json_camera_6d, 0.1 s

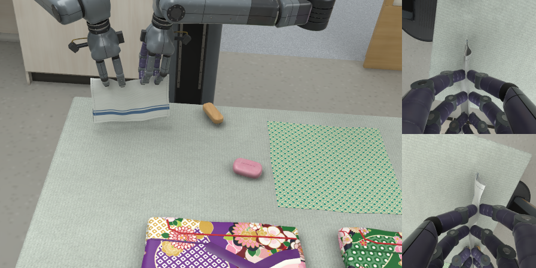R -256 -154 1457, 9 73 68, -27 -64 72, 0, tips 22 6 172, 22 25 174, -22 10 178, -22 -8 178. L -151 -167 1485, -24 77 59, 26 64 -72, 0, tips 22 4 177, 22 -14 176, -22 -10 178, -22 8 177. Camera 1034, 8 -76 -65
{"right": {"position": [-0.256, -0.154, 1.457], "rotation": [-0.959, 0.246, -0.137, -0.267, -0.636, 0.724], "gripper": 0.000, "thumb": [0.022, 0.006, 0.172], "index": [0.022, 0.025, 0.174], "middle": [-0.022, 0.010, 0.178], "ring": [-0.022, -0.008, 0.178]}, "left": {"position": [-0.151, -0.167, 1.485], "rotation": [0.935, 0.018, 0.355, 0.262, 0.640, -0.722], "gripper": 0.000, "thumb": [0.022, 0.004, 0.177], "index": [0.022, -0.014, 0.176], "middle": [-0.022, -0.010, 0.178], "ring": [-0.022, 0.008, 0.177]}}

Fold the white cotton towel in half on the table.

{"right": {"position": [-0.251, -0.116, 1.454], "rotation": [-0.959, 0.246, -0.137, -0.267, -0.638, 0.723], "gripper": 0.000, "thumb": [0.022, 0.013, 0.168], "index": [0.022, 0.011, 0.169], "middle": [-0.022, -0.020, 0.162], "ring": [-0.022, 0.022, 0.163]}, "left": {"position": [-0.145, -0.129, 1.482], "rotation": [0.935, 0.017, 0.355, 0.262, 0.642, -0.720], "gripper": 0.000, "thumb": [0.023, -0.016, 0.167], "index": [0.022, 0.013, 0.163], "middle": [-0.022, 0.021, 0.162], "ring": [-0.022, -0.021, 0.161]}}
